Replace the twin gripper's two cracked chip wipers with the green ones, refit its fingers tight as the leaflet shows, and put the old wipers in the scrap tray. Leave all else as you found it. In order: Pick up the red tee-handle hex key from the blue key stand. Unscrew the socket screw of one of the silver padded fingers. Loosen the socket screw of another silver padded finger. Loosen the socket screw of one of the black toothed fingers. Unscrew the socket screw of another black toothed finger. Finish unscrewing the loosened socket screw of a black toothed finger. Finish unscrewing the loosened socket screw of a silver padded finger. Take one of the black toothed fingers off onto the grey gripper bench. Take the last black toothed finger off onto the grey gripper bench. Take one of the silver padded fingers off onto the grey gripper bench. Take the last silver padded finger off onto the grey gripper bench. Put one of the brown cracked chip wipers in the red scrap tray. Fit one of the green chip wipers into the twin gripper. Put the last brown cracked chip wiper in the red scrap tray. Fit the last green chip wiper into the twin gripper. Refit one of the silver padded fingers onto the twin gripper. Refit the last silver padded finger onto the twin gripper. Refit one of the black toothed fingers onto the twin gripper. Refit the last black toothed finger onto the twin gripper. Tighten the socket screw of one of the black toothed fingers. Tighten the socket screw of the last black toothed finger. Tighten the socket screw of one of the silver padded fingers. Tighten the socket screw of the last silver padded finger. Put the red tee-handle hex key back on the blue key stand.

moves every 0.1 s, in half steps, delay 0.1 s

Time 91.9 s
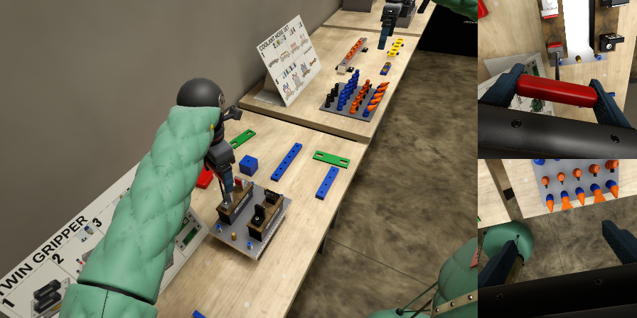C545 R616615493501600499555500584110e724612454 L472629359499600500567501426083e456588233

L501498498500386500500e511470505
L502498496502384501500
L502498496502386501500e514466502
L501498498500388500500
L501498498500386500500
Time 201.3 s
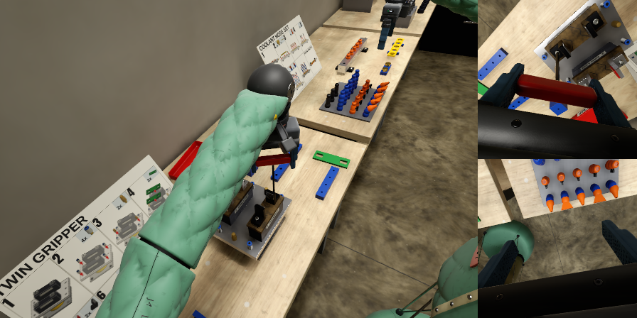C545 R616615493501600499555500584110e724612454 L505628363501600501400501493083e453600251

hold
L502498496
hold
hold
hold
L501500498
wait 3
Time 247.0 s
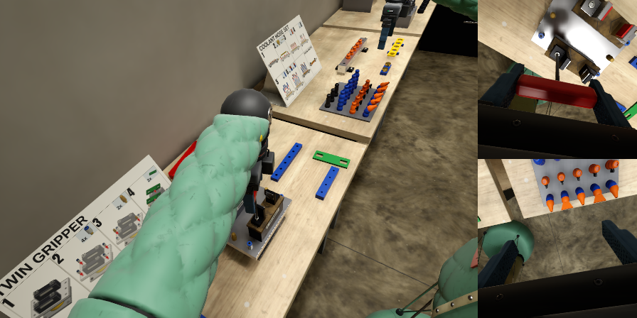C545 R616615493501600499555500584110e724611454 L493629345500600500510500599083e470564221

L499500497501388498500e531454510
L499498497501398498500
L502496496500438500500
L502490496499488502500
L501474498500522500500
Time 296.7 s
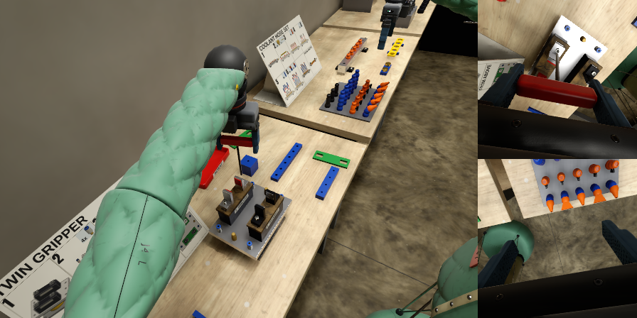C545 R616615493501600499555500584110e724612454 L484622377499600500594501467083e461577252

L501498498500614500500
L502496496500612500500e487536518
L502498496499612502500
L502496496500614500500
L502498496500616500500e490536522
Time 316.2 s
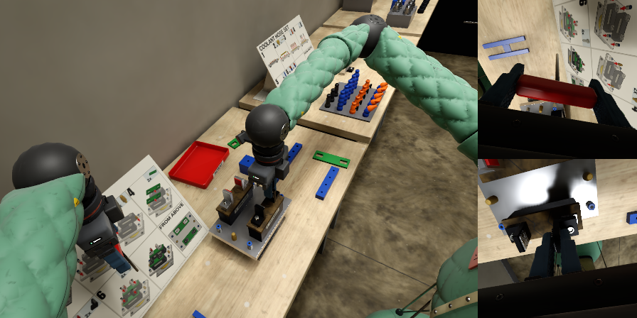C545 R503647359501600499555500583010e585591454 L426623312501600500446501584083e472573194

hold
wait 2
R524486487e500490496
R544482472
R558510461
R561550460
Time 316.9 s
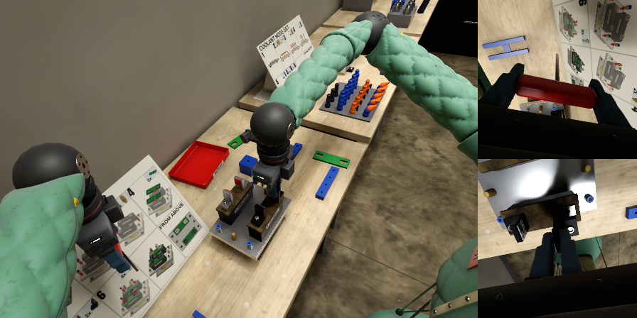C545 R507645356501600500555500583010e586588453 L426624312501600500446501584083e472573194

R553576467
R543586474e480542504
R535586477e479542503
R532582480498500499500e479544501
R522572486e481546502
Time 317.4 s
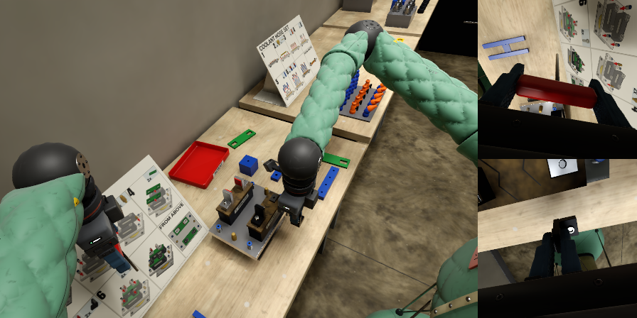C545 R519664348501600500555500583010e583596454 L426624312501600500446501584083e472573194

R512564493e482542500
R505550498
R506540501
R504526502
R504520502
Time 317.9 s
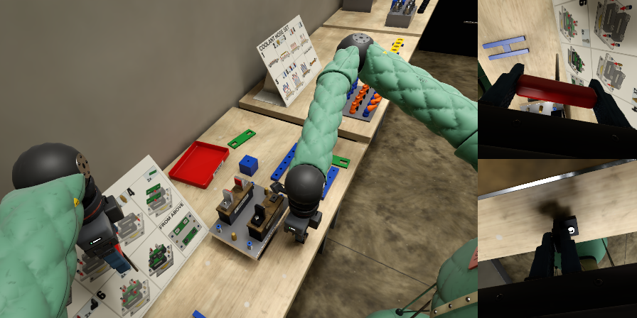C545 R522681346502600499555500583010e580604455 L426624312501600500446501584083e472573194

R501508503
hold
hold
hold
R503498499500500500518
hold
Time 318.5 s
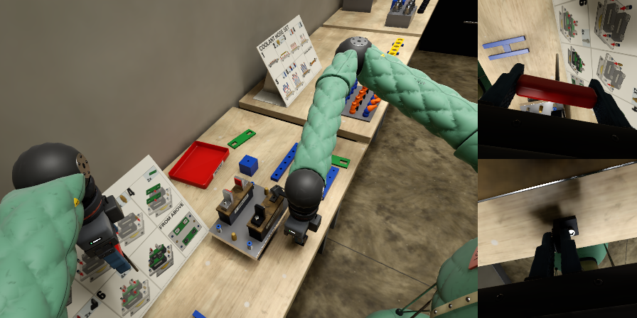C545 R522684346502600499555500583010e579606455 L426623312501600500446501584083e472573194

hold
hold
hold
hold
R502482501
R502458501
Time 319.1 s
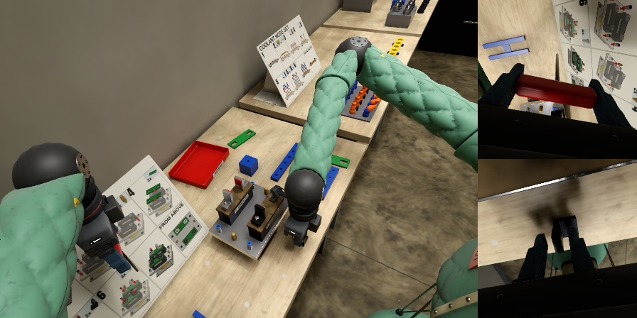C545 R522684346502600499555500583028e579606455 L426623312501600500446501584083e472573194

R493430501e508466497
R479408501e503456488
R464398501e497454483
R457400502e494462484
R453404507e491464481
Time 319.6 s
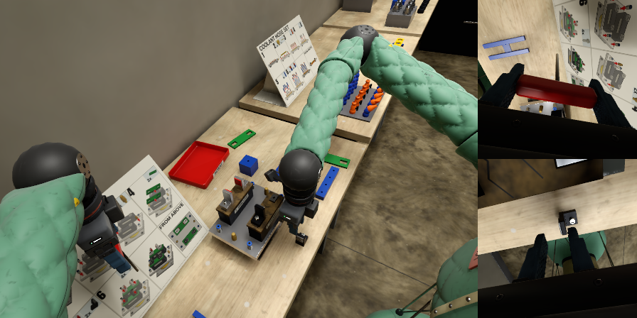C545 R517666346502600499555500583028e581596453 L426623312501600500446501584083e472573194

R451406506
R444412507501500503500
R435426507
R438458506
R454498505e471508482
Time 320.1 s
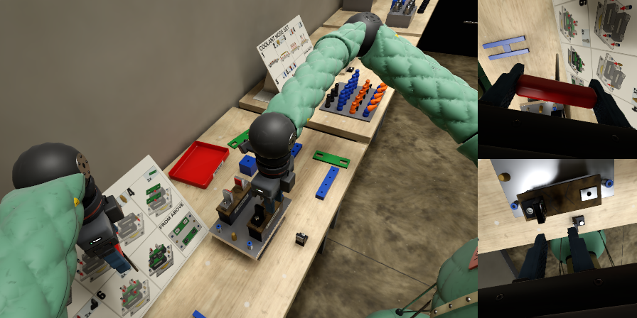C545 R502643348501600499555500583028e578587448 L426623312501600500446501584083e472573194

R475518506
R492512503
hold
hold
hold
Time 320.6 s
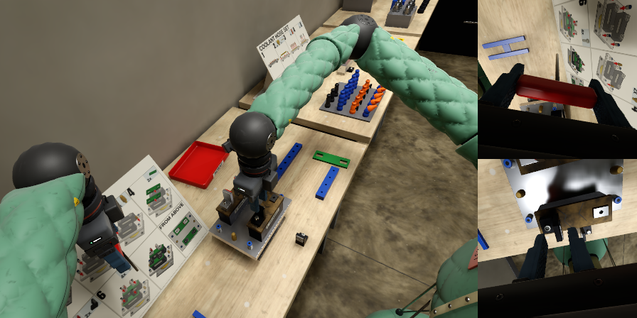C545 R495644348501600499555500583028e575588446 L426623312501600500446501584083e472573194

R502512501
R503526504
R505532504
R505528504
R504518502
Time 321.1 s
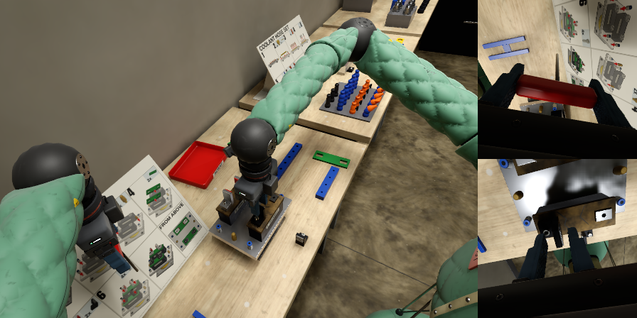C545 R495648349501600499556500583028e574590447 L426624312501600500446501584083e472573194

hold
hold
R504496500500500500472
hold
hold
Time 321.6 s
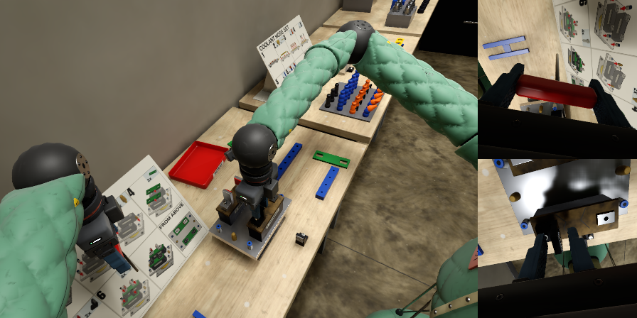C545 R496651349501600499555500583019e574592447 L426623312501600500446501584083e472573194

R502498501
R502496501
R503488499
R503480499
R503476499
R503478499
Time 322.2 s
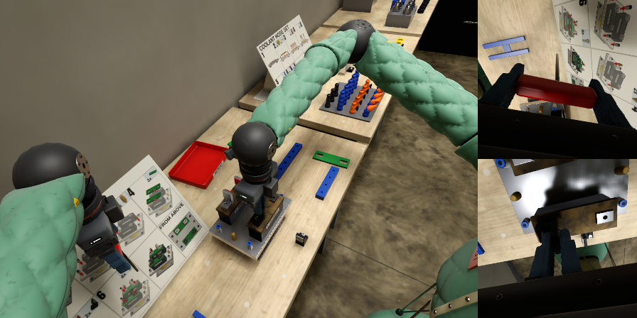C545 R496649349501600499556500583010e574591447 L426624312501600500446501584083e472573194

R502484501
hold
hold
hold
R524484487e499494497
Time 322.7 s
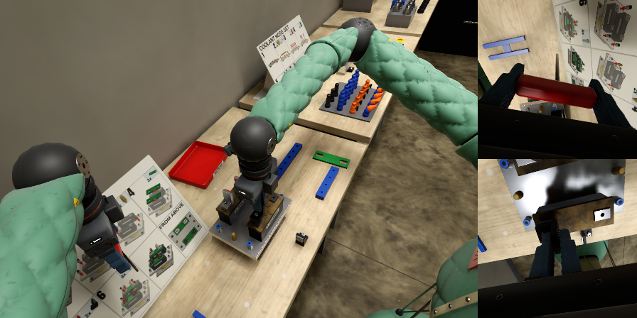C545 R495647349501600499555500583010e574590446 L426624312501600500446501584083e472573194

R548480474e504482495
R562506463
R562548463
R556578466
R549588472e478544501
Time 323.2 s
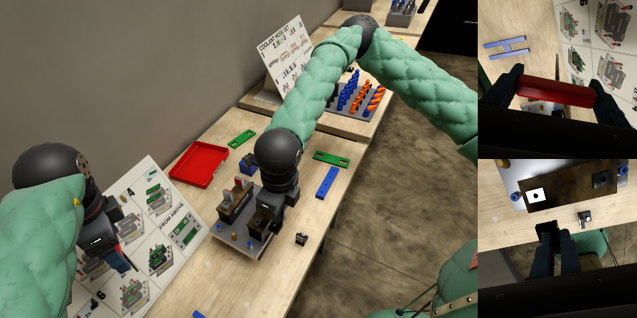C545 R508652341501600500555500583010e575588446 L426623312501600500446501584083e472573194

R540588477e478544501
R534584480501500498500e475544497
R521574488e478546501
R513568495e481546502
R506550501e488538503
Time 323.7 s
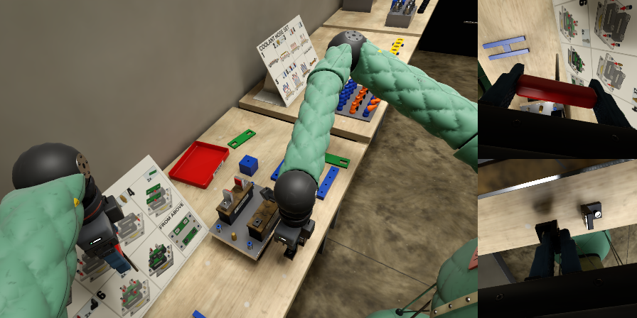C545 R515674336502600500556499583010e570598446 L426623312501600500446501584083e472573194

R504536502e490532502
R500524500e493522501
R502518501e495518502
R502508501e496514503
Re497510501
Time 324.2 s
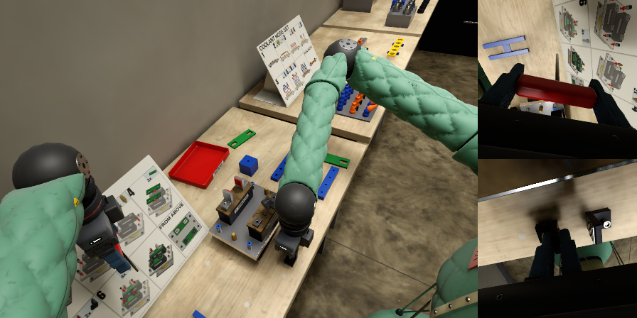C545 R515683336502600500556499583010e568603447 L426623312501600500446501584083e472573194

hold
hold
hold
hold
R502498501500500500518
hold
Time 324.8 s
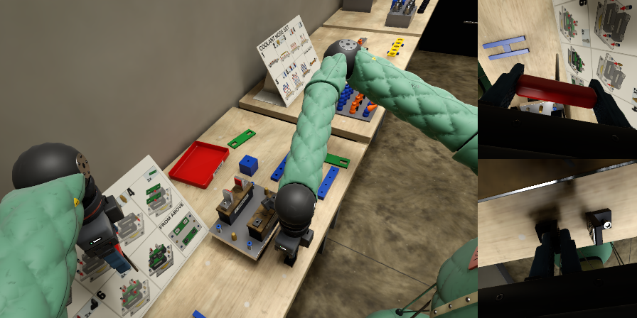C545 R515683336502600500556499583010e568604447 L426623312501600500446501584083e472573194

hold
hold
R504484500
R504462500
R496436503499500502500
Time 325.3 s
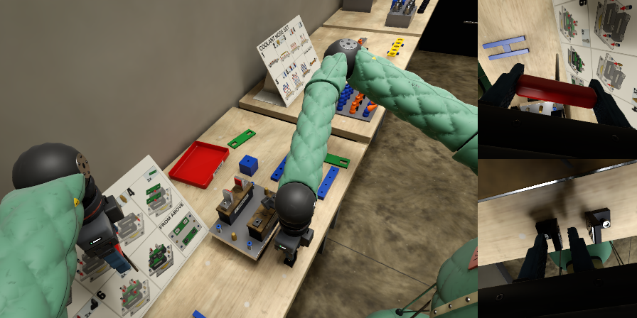C545 R515682336502600500556499583028e568603447 L426624312501600500446501584083e472573194

R481416511e515466501
R467404522e518460500
R459404527e515466501
R449410533e510474498
R438422542e505482498
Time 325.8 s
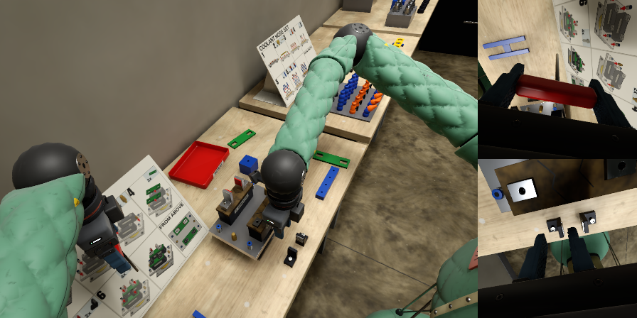C545 R508660341501600500556500583028e573593447 L426623312501600500446501584083e472573194

R431434549e500490496
R425448551e494500495
R424456553e488504492
R424456553e485502491
R429458548e482500487
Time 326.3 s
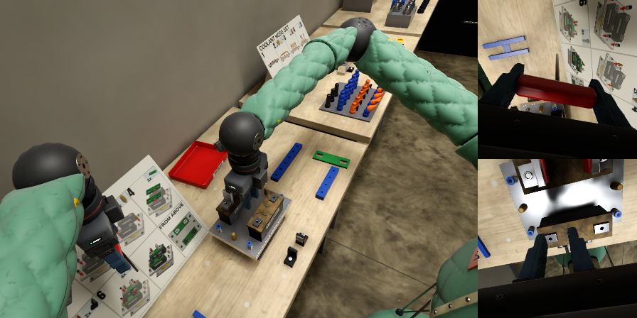C545 R488645354502600499556499583028e574589446 L426624312501600500446501584083e472573194

R442466539
R457484531
R473510520
R485520513
R496512505
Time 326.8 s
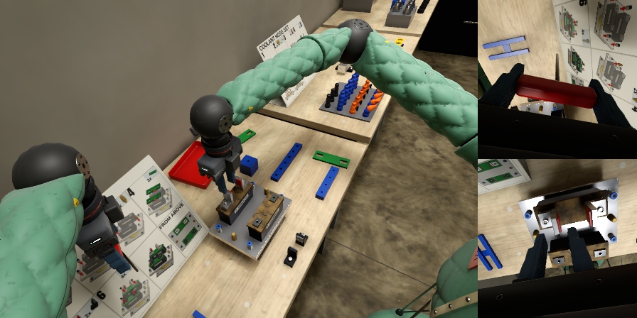C545 R475642362502600499556499583028e571590444 L426623312501600500446501584083e472573194

hold
hold
hold
R502514501499500502500
R502532501
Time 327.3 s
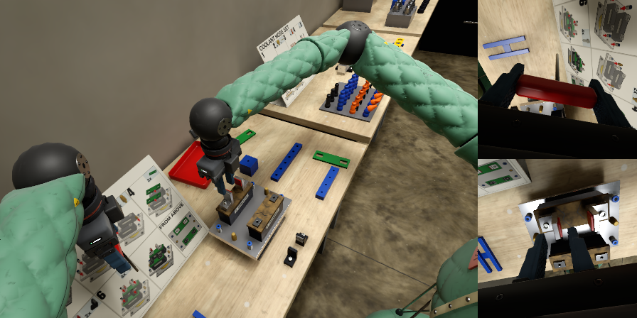C545 R475643362501600500556499583028e571591444 L426623312501600500446501584083e472573194

R504540502499502502500
R502534501
R502522501
hold
hold
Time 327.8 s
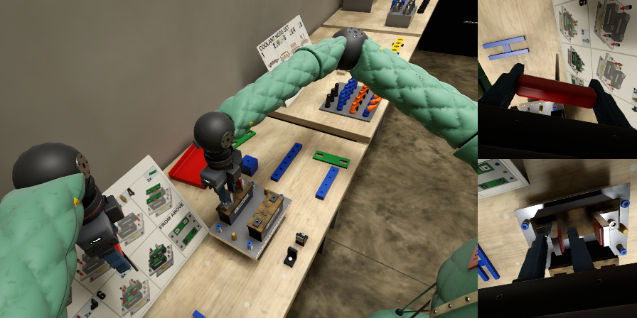C545 R475652363501600499556500583028e570595445 L426624312501600500446501584083e472573194

R504496502500500500472
R504496502
hold
hold
hold
R503488499
